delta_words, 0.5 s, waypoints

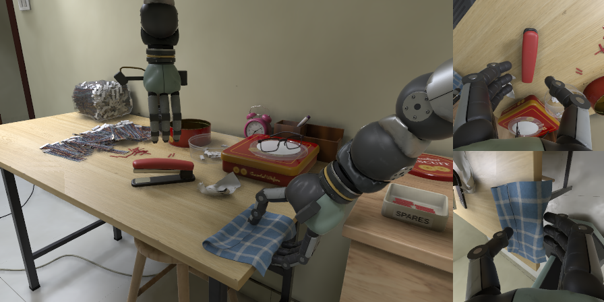R 82 307 444, -52 78 33, 66 62 -43, 52, tips 0 -36 145, 23 34 147, 0 34 146, -23 34 147. L -138 186 662, -1 100 0, -27 0 96, 56, tips 0 38 145, 23 -36 147, 0 -36 146, -23 -36 146. Camera 314, 1 33 94, 100 -2 0

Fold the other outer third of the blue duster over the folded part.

R right 12 down 9 near 7 tipaway 1 tipleft 1 close 1t500501500i500501500m500500501r500500500 L right 0 open 1t500500500i500500500m500500500r500500500
